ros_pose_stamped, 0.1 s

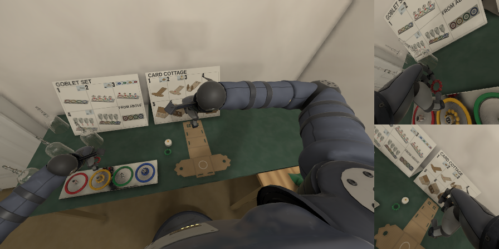R 459 -159 255, 0 0 -100, 100 0 0, 29, tips 16 17 107, 16 77 107, 6 44 74, -10 40 66, -21 39 60. L 521 278 60, 0 0 -100, -99 -12 0, 21, tips 17 -22 107, 17 -71 108, 6 -45 64, -10 -42 57, -22 -41 52. Base. Head -20 51. Camera 121 -26 674, 59 -21 -78, -34 -94 0
right_pose: {position: {x: 0.4586, y: -0.1591, z: 0.2550}, orientation: {x: 0.708, y: 0.707, z: 0.000, w: 0.002}}
right_gripper: {position: 0.0286}
right_thumb: {thumb_x: 0.0156, thumb_y: 0.0169, thumb_z: 0.1065}
right_index: {index_x: 0.0160, index_y: 0.0774, index_z: 0.1073}
right_middle: {middle_x: 0.0060, middle_y: 0.0437, middle_z: 0.0741}
right_ring: {ring_x: -0.0099, ring_y: 0.0402, ring_z: 0.0659}
right_little: {little_x: -0.0213, little_y: 0.0387, little_z: 0.0597}
left_pose: {position: {x: 0.5207, y: 0.2784, z: 0.0596}, orientation: {x: -0.748, y: 0.664, z: -0.001, w: 0.002}}
left_gripper: {position: 0.0205}
left_thumb: {thumb_x: 0.0165, thumb_y: -0.0221, thumb_z: 0.1067}
left_index: {index_x: 0.0173, index_y: -0.0706, index_z: 0.1077}
left_middle: {middle_x: 0.0061, middle_y: -0.0447, middle_z: 0.0640}
left_ring: {ring_x: -0.0104, ring_y: -0.0420, ring_z: 0.0572}
left_little: {little_x: -0.0218, little_y: -0.0411, little_z: 0.0520}
base: {forward: 0.0000, left: 0.0000, turn_left: 0.000}
head: {pan: -0.350, tilt: 0.897}

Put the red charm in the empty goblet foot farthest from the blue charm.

right_pose: {position: {x: 0.4585, y: -0.1592, z: 0.2548}, orientation: {x: 0.708, y: 0.707, z: 0.000, w: 0.002}}
right_gripper: {position: 0.0285}
right_thumb: {thumb_x: 0.0158, thumb_y: 0.0172, thumb_z: 0.1064}
right_index: {index_x: 0.0157, index_y: 0.0774, index_z: 0.1073}
right_middle: {middle_x: 0.0060, middle_y: 0.0437, middle_z: 0.0742}
right_ring: {ring_x: -0.0099, ring_y: 0.0402, ring_z: 0.0660}
right_little: {little_x: -0.0211, little_y: 0.0386, little_z: 0.0598}
left_pose: {position: {x: 0.4978, y: 0.3250, z: 0.0586}, orientation: {x: -0.763, y: 0.646, z: -0.001, w: 0.001}}
left_gripper: {position: 0.0053}
left_thumb: {thumb_x: 0.0162, thumb_y: -0.0249, thumb_z: 0.1061}
left_index: {index_x: 0.0174, index_y: -0.0669, index_z: 0.1062}
left_middle: {middle_x: 0.0061, middle_y: -0.0447, middle_z: 0.0639}
left_ring: {ring_x: -0.0106, ring_y: -0.0422, ring_z: 0.0569}
left_little: {little_x: -0.0213, little_y: -0.0407, little_z: 0.0523}
